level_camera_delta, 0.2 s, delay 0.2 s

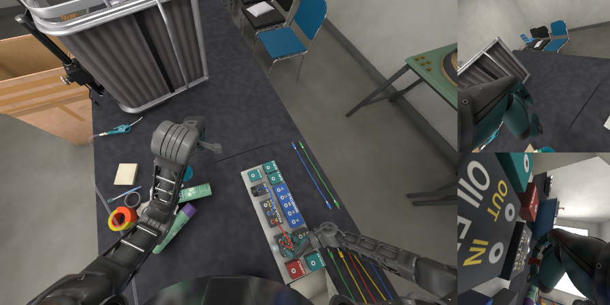R 241 827 -133, -80 53 28, -33 -1 -94, 2, tips 17 34 106, 22 58 108, 6 45 62, -10 43 56. L -91 476 234, 0 100 0, 0 0 -100, 11, tips 18 -28 106, 18 -65 107, 6 -43 75, -10 -41 66. Base. Head 0 69. Camera 895, 0 93 36, 100 0 0

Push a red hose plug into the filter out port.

R501501502500500500498t503516491i500483489m500500500r500499501 L500500500500500500501t500501500i500500500m500500500r500500500 B500500500
